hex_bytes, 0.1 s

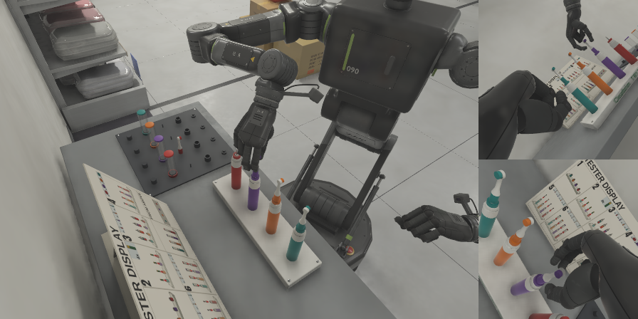R 53 532 514, -2 100 -2, -47 -3 -88, 28, tips 15 26 124, 24 68 125, 7 68 125, -10 40 66, -21 39 60. L 387 623 371, -79 61 -10, 62 77 -15, 0, tips 35 -65 102, 21 -42 64, 6 -40 64, -10 -38 59, -22 -37 55. Base. Camera 741, 1 72 70, 100 -2 0

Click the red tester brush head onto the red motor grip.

7F47FD743800800800B53800800800800800800800800800800800800800800800800800800800800800FFF800800800800800800800800800800800800800800800800800800
